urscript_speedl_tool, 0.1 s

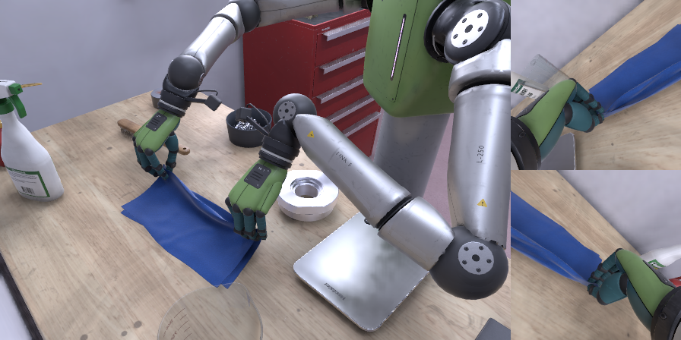R -210 512 667, -2 100 -2, -66 -3 -75, 0, tips 16 32 123, 21 45 124, 4 44 124, -12 47 122, -28 49 109. L -24 509 498, -2 100 -2, 66 3 75, 0, tips 15 -34 124, 22 -47 125, 4 -47 124, -12 -47 122, -28 -49 109. Camera 555, -1 60 80, 100 1 0

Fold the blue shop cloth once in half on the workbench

speedl(in_tool([0.000, 0.000, 0.000, 0.00, 0.00, 0.00]), a=5) # right
rq_move(255) # right
set_thumb([0.000, 0.000, 0.000]) # right
set_index([0.000, 0.000, 0.000]) # right
set_middle([0.000, 0.000, 0.000]) # right
set_ring([0.000, 0.000, 0.000]) # right
set_little([0.000, 0.000, 0.000]) # right
speedl(in_tool([0.000, 0.000, 0.000, 0.00, 0.00, 0.00]), a=5) # left
rq_move(255) # left
set_thumb([0.000, 0.000, 0.000]) # left
set_index([0.000, 0.000, 0.000]) # left
set_middle([0.000, 0.000, 0.000]) # left
set_ring([0.000, 0.000, 0.000]) # left
set_little([0.000, 0.000, 0.000]) # left
